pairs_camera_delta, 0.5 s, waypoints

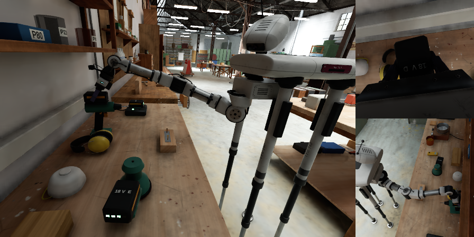R -453 -115 882, -56 81 19, -23 -37 90, 72. Camera 465, 5 -93 -37

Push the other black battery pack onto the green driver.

position x=+1 y=-3 z=-2 rotation rx=-0.1 ry=+0.0 rz=-0.1 grip=-10
